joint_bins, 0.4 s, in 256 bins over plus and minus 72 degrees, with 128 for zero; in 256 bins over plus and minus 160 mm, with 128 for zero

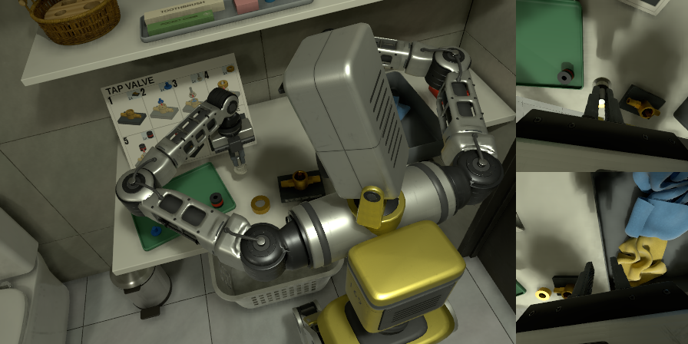R joints 100 28 -88 82 -82 97 -125, 498 -119 152, 1 0 -100, 0 -100 0, 30. L joints 99 46 -89 105 98 -96 59, 431 188 129, -1 -1 -100, 0 -100 1, 11. Torso joints 389. Base. Camera -316 257 931, 64 -10 -76, -31 -94 -14

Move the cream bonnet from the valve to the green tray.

128 118 129 146 131 125 156 70 125 139 125 109 123 129 97 1 128 128 128 128
